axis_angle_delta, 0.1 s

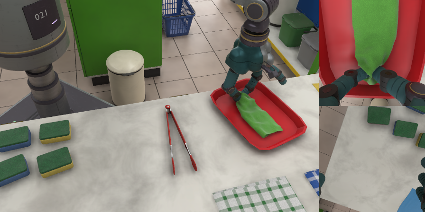R 522 -663 277, 0 0 -100, 34 94 0, 202, tips 0 -119 232, 37 116 235, 0 116 235, -37 116 235. L 934 168 32, 2 2 -100, -50 -86 -3, 0, tips 0 14 232, 37 -164 206, 0 -14 235, -37 -164 206. Camera 1102 -657 797, -37 58 -72, 85 53 0

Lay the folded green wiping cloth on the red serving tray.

right position: 0.0 0.0 0.0; rotation: 0.54 0.00 0.84 0.1; thumb: 0.0 0.0 0.0; index: 0.0 0.0 0.0; middle: 0.0 0.0 0.0; ring: 0.0 0.0 0.0
left position: -0.1 0.0 -0.5; rotation: 0.95 0.15 0.27 0.1; gripper: 0.1; thumb: 0.0 -2.7 -1.4; index: 0.0 0.0 0.0; middle: 0.0 4.1 -2.2; ring: 0.0 0.0 0.0
